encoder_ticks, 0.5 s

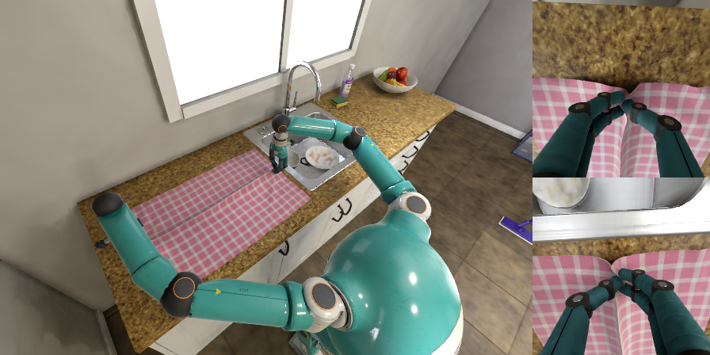R joints 127 46 -73 73 101 -100 -123, 581 -75 957, -2 1 -100, -100 0 2, 0, tips 0 -7 146, 12 4 146, -12 3 147. L joints 122 83 -84 52 -79 100 -4, 578 523 957, -2 -1 -100, 100 -1 -2, 0, tips 0 9 145, 12 -3 146, -12 -2 146. Torso joints 355. Camera 60 464 1722, 49 -45 -74, -64 -77 5
3489,2572,1218,2882,3202,906,647,0,0,-7,146,12,4,146,-12,3,147,3431,2992,1092,2637,1151,3191,2000,0,0,9,145,12,-3,146,-12,-2,146,355

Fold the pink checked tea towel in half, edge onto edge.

3534,2564,1219,2837,3225,867,630,0,0,23,127,12,-18,134,-12,-21,133,3483,2964,1096,2570,1125,3248,1972,0,0,-19,128,12,17,134,-12,20,133,356
